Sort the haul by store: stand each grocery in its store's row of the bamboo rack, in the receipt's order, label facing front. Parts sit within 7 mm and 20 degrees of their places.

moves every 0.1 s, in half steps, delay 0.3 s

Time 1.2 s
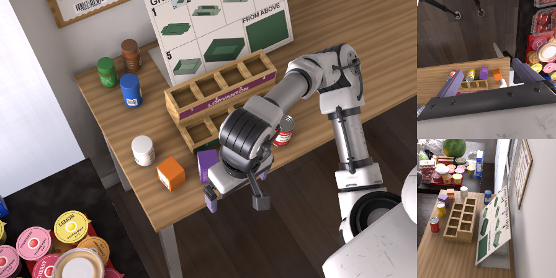C561 R513725349500600500418501443110e565708411

hold
B505500500
B518502500
B534504500
B547505500
B552505501
B547504501
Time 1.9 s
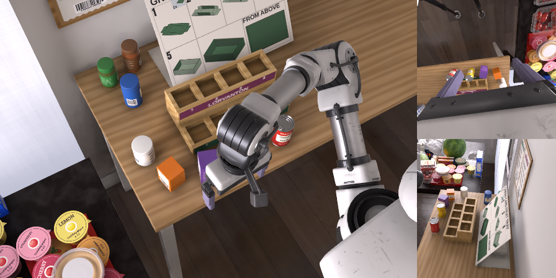C561 R511724352500600501418501443110e564708413

B535503500
B518502500
hold
hold
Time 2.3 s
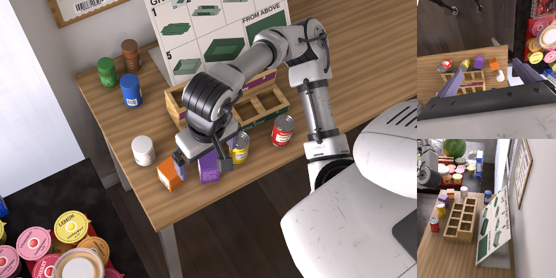C561 R497725368501600500418501442110e551708427

hold
hold
hold
hold
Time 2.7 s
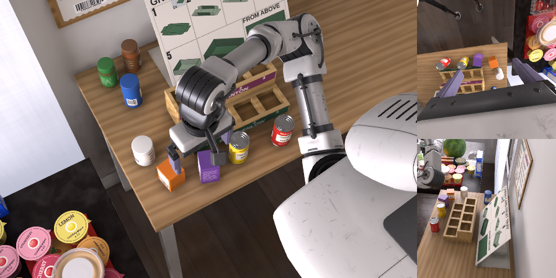C561 R496725369500600500418501442110e548708431

R500502502e508494499
R494506509500502500500e521488497
R485514526500508500500e533488499
R475524542500516500500e530502505
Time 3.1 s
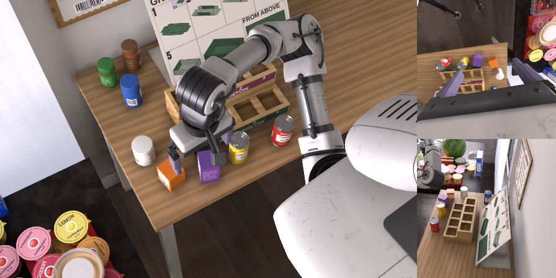C561 R496725369500600500418501442110e548708431

R464534555500520500500e518516511
R459540562500522500500
R458540570500524502500
R459542576500526502500
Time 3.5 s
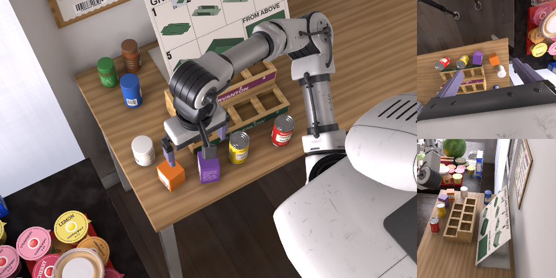C561 R492729375501600500414501449110e553706431

R458544578502526500500e512520510
R455546575502524500500e518494499
R453544571502524500500e515488496
R456542570500524502500e502500500
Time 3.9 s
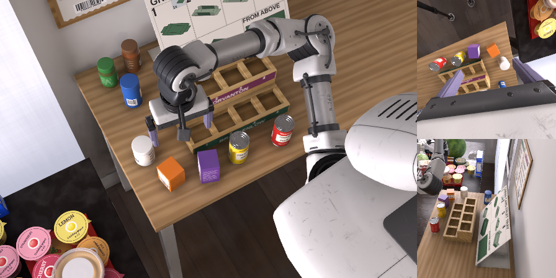C561 R484737390501600499407500464110e555712434

R454544567500524502500e489516506
R454544567502524500500
R459540560502522500500
R469532552502518502500
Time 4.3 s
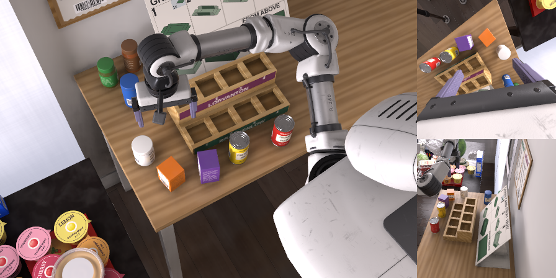C561 R475746405501600500402501481110e557712434

R480520535500512502500
R489508518
R495502505
R498500502502500500500
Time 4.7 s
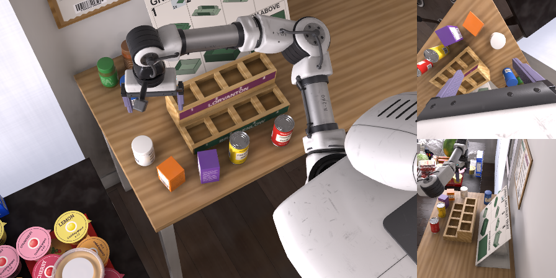C561 R467754416500600500400500495110e554716435

hold
hold
R500502502
R497504508500504500497
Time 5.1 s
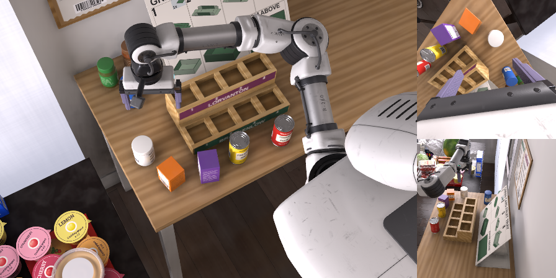C561 R466755418500600500400500496110e553717435

R488510520500510500500
R478516533500516500492
R466524547500524500500
R458528558500528500487
R457532564500532500500
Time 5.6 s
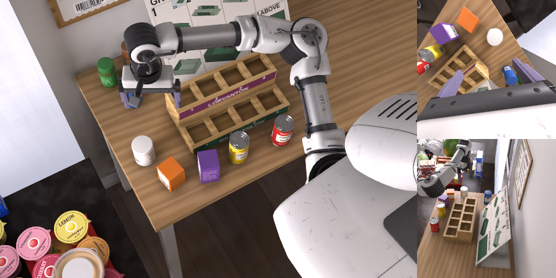C561 R465756420500600500400500499110e552717435

R461532564500532500496
R460532566500532502500
R460530568502532502495
R460530570502532500500
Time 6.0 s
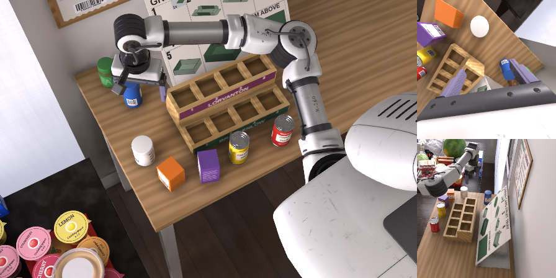C561 R457761431501600500402501518097e546719435

R462528567502530500497
R468526555502526500500
R475522542502522500500
R483512526500514502500
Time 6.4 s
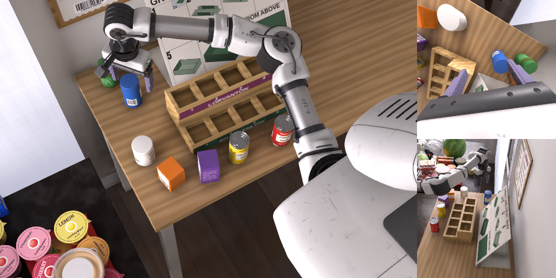C561 R449767445501600499408501540088e538723434

R492506513
hold
R498500502502500500500
hold
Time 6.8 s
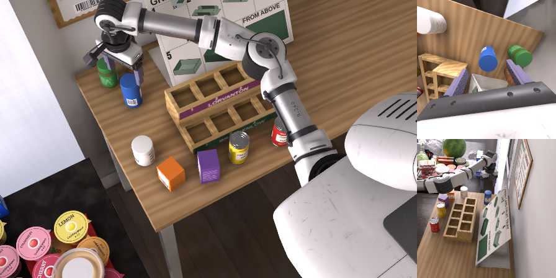C561 R444772454501600499416501554085e531726432

hold
R500502500
R500504500500500500497
R503514505
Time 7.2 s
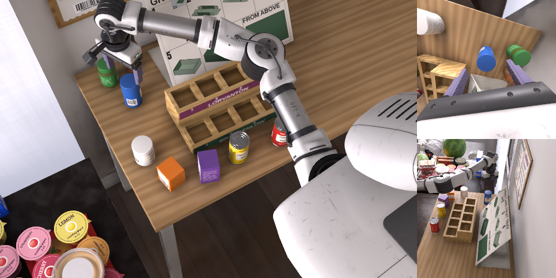C561 R444772455500600500416500554085e531726432

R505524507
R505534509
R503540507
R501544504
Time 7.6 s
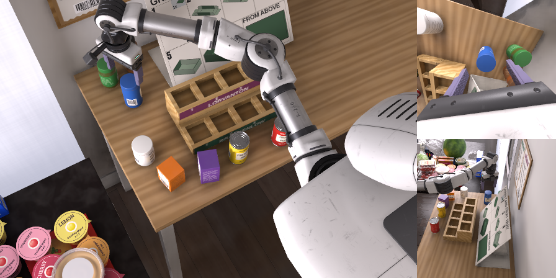C561 R444774455500600500416500554084e531726432

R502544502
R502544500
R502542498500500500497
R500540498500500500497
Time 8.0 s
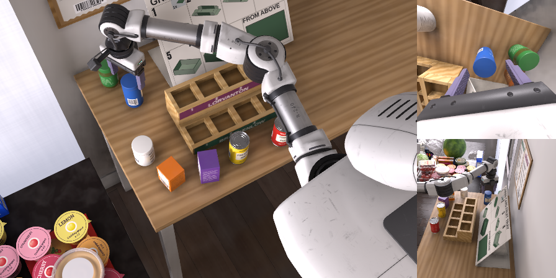C561 R444782456500600500416500554082e532730434

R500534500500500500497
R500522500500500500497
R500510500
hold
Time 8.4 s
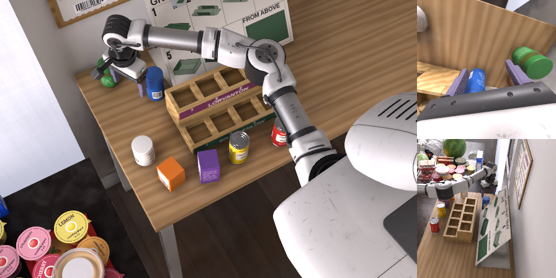C561 R445791456500600500416500554079e533734435

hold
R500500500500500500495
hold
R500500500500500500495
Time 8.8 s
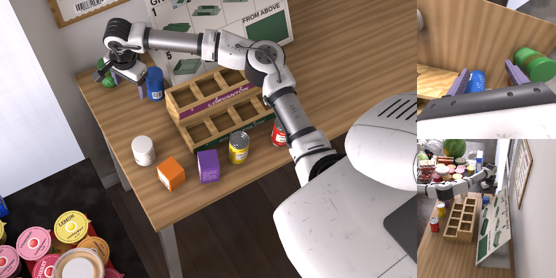C561 R445793456500600500416500554079e533736435

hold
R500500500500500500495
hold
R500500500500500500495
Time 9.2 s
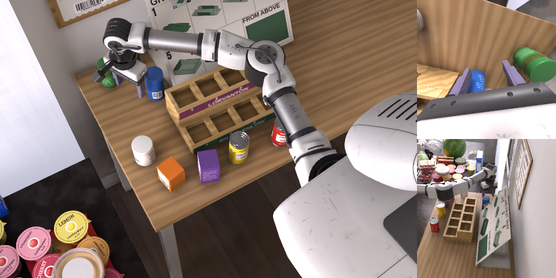C561 R445793456500600500416500554069e533736435

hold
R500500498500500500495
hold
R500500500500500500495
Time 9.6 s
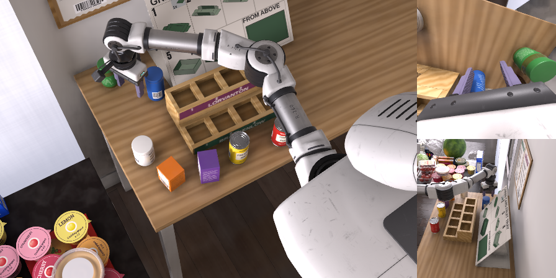C561 R445793456500600500416500554059e533736435

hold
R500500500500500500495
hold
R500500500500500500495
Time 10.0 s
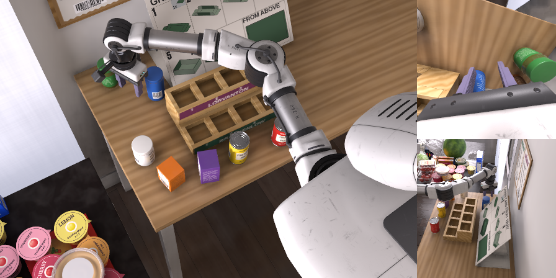C561 R445793456500600500416500554049e533736435

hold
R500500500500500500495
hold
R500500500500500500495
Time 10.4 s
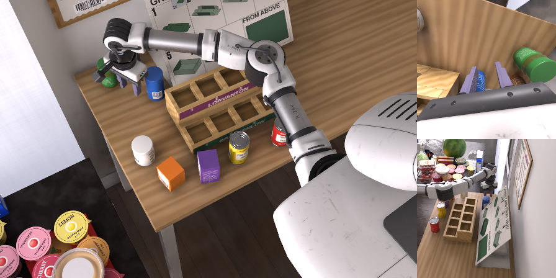C561 R445793456500600500416500554039e533736435

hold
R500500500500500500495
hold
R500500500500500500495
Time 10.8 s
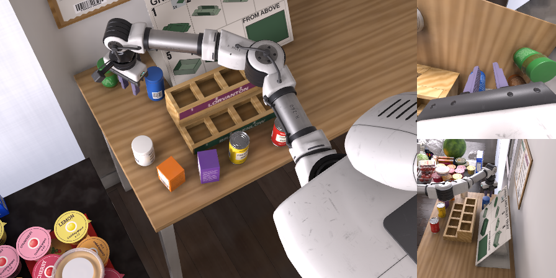C561 R445793456500600500416500554029e533736435

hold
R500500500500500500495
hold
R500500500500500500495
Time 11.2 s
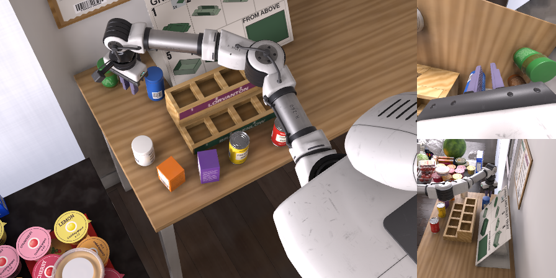C561 R445793456500600500416500554019e533736435

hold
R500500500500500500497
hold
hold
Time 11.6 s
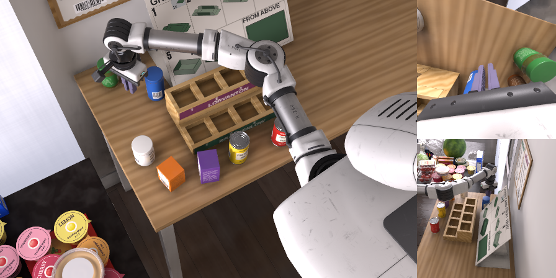C561 R445793456500600500416500554008e533736435

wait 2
R502496502500500500517
R501484504500498500500
R503470505500496500540
R504456501500494500500
R508448501500492500535
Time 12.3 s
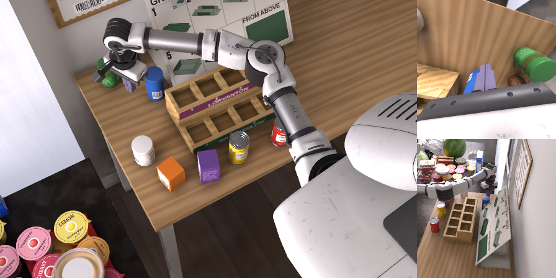C561 R445792456500600500416500554001e533735435

R512448502500492500500
R515454505500492500514
R527464509500488500500
R540476515500486500506
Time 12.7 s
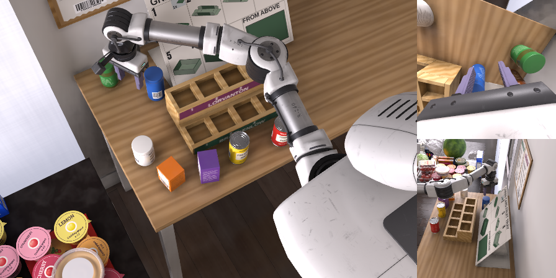C561 R446783457500600500413500550058e534732435

R548484518500486500500
R547490520500486500504
R544492518500486498500
R538494515498488498500
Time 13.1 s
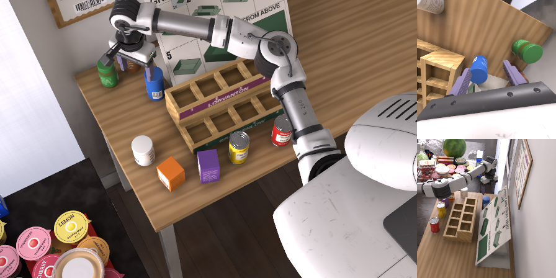C561 R452776459500600500410500543072e539728435

R525496508
R511498506500498500500
hold
R500500500
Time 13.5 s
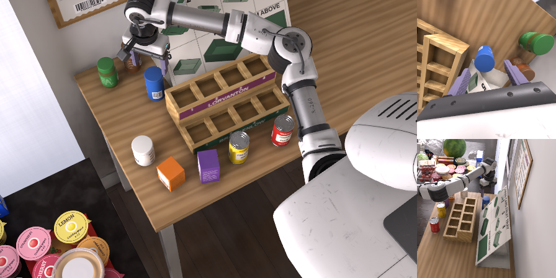C561 R461775462501600500406501534076e547727437

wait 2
R498502500
R498506502
R500516500
R502526500
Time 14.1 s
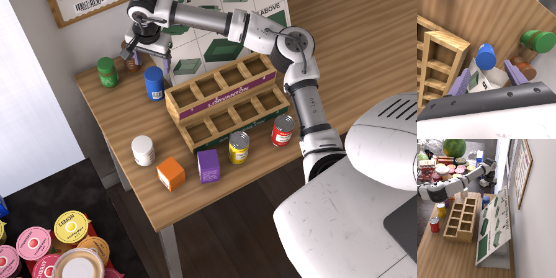C561 R462775462501600500406500534076e548727438

R502536498
R500542500500500500497
R500544498
R500544498
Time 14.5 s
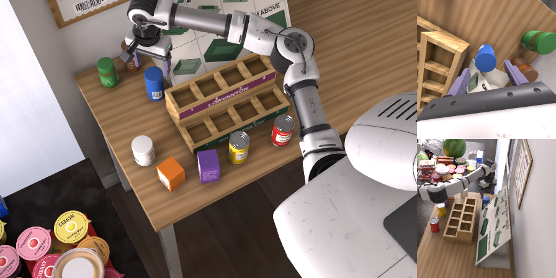C561 R462777462501600500406501534076e548728438

R500538498
R502532498
R502520500
R500508502
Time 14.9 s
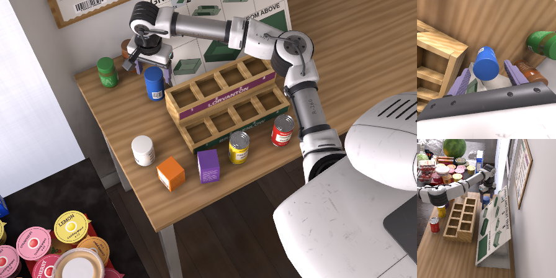C561 R462786462501600500406501534075e549732439

hold
hold
R500500500
hold
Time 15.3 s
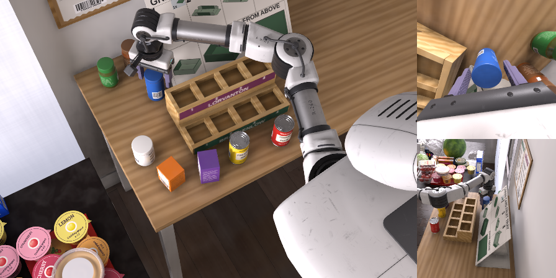C561 R462791462501600500406501534073e550734439

R500500500500500500495
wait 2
R500500500500500500495
hold
R500500500500500500495
hold
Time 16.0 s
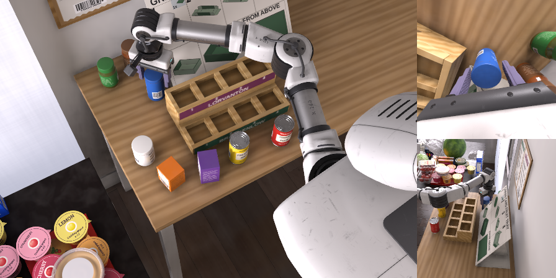C561 R462791462501600500406501534068e549734439

R500500500500500500495
hold
R500500500500500500495
hold
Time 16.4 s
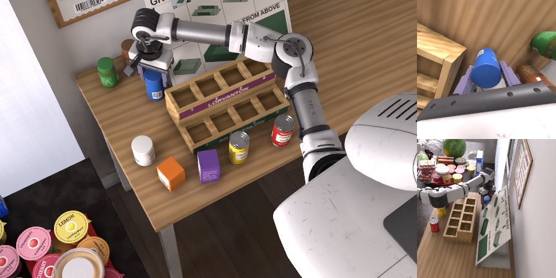C561 R462791462501600500406501534058e549734439

R500500500500500500495
R500500500500500500504
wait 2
R500498500
R500492500
R500474498
R502454498
R502438500500504500500
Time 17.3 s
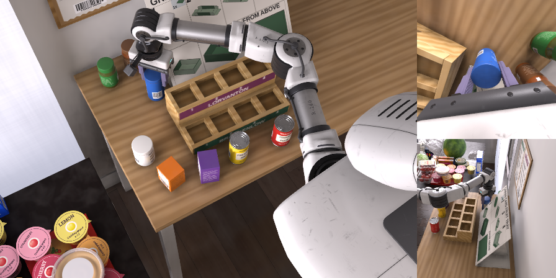C561 R462791462501600500406501534052e549734439

R502428500500510500500
R499424496500518500500
R501426494500524500500
R503430492500530500500
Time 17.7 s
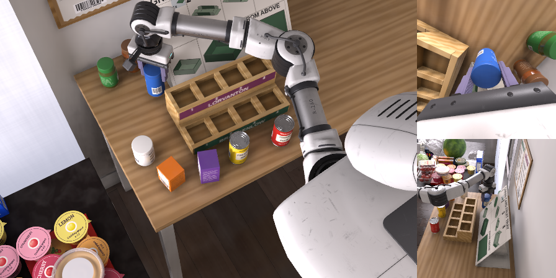C561 R462783462501600500406501535052e549731439

R505434493500532500500
R511446486500532500500
R516460480500534500500
R521478473500536500500
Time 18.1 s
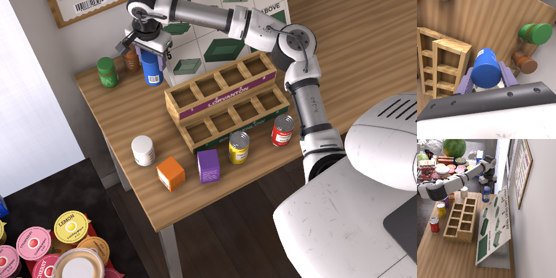C561 R462768461500600500413500550052e549723437

R525490472500538500500
R528500468498538500500
R529500471498538500500
R529498471500538500500
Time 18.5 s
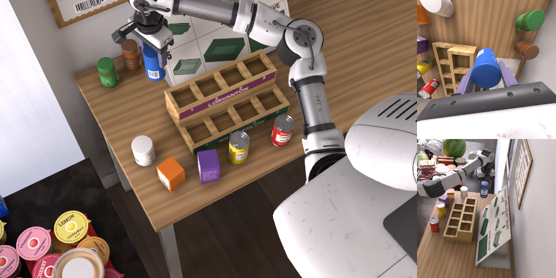C561 R465760457500600500428500569052e552718436

R529496471500538500500
R528496468500538500500
R528498468500540500500
R527498470500540500500
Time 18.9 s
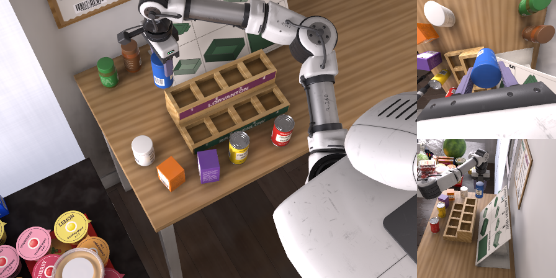C561 R471760451500600500449500586052e559715436

R529498471498538500500
R529500471498538500500e531502499
R528500468500538500500e530516505
R525500470500538500500e528512503
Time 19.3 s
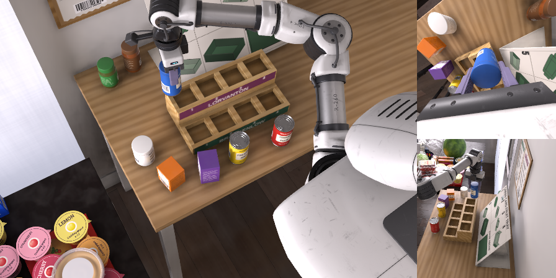C561 R477760445500600500475500597052e566712434

R527498472500538500500e527494494
R525498470500540500500e528486491
R526498468500540500500e525498496
R526500466498538500500e524512502
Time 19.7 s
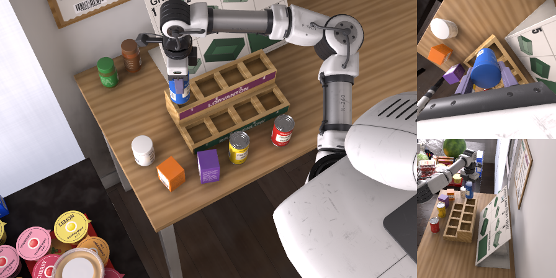C561 R482760439500600500502500600052e572713435

R528500468498538500500e527508498
R527502470500538500500e526494492
R523506473500536500500
R516522480500532500500
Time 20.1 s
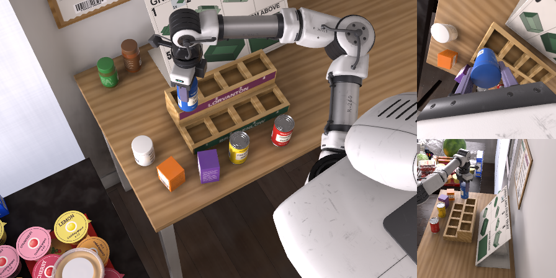C561 R488760432499600500530501595052e578713434

R510540488500528500500
R503556492500522500500
R501566496500518500500
R498562498498516500500
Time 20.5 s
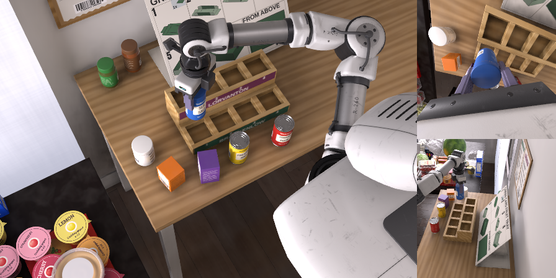C561 R493762427499600500553501585052e583712432

R500552500500514500500
R500530502500508500500
R502512500500504500500
R500500500
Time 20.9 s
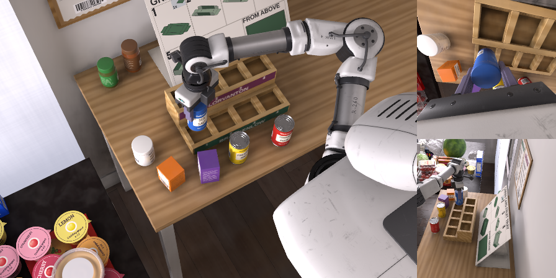C561 R493775426500600499565501576052e583715434

R500500500
hold
hold
hold
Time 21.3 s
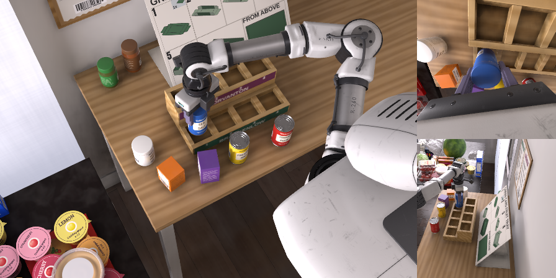C561 R493779426499600499568501573052e583716434

hold
R502500498
R505502497
R505504497
R505506497
R502510498
R502510500
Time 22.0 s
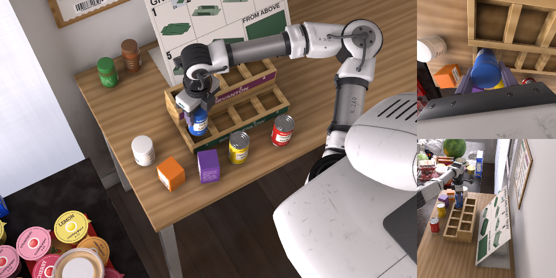C561 R494780426499600499568501573052e583716434

R502510500
R500510500
R498510500
R498510500
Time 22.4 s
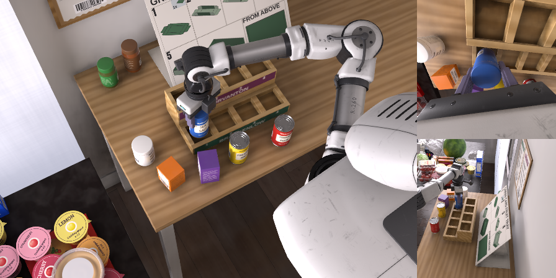C561 R494782426499600499568501573052e584717434

R498512500
R500510500
R500510500
R502508500
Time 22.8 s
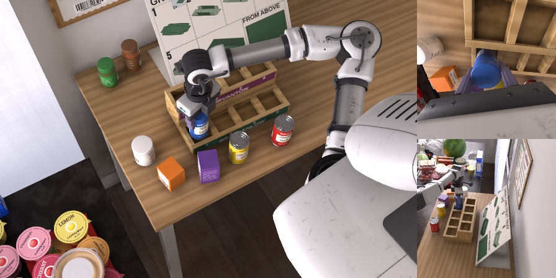C561 R494784426500600499568501573052e584718435

R502508500
R502506500
R502504498
R500498500
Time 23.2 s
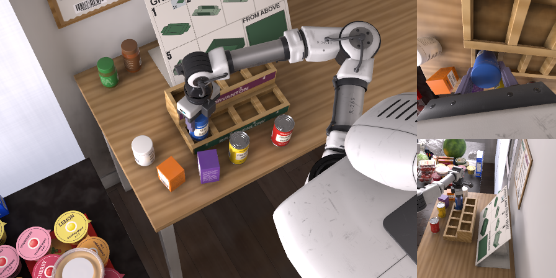C561 R494787426499600499568501573052e583719435

hold
hold
hold
hold
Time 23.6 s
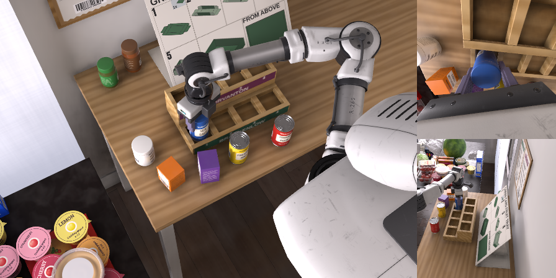C561 R494787426499600499568501573052e584719435

hold
R502500498500500500516
hold
hold
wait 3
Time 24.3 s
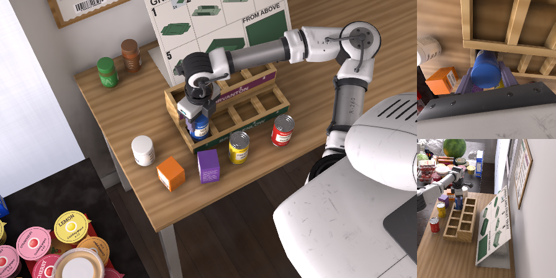C561 R494787425499600499568501573058e584719435

R500498500
R500494500
R500480500
R498464502
R498448502
